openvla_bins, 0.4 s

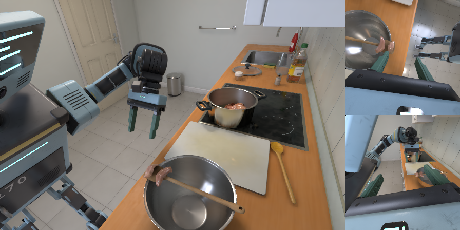R -337 89 287, 54 -36 76, 83 5 -56, 110. L -96 50 539, -19 97 13, -88 -22 42, 70. Camera 579, -5 -83 -55

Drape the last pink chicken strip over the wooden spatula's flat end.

128 128 128 128 128 128 255 126 123 130 128 128 128 163
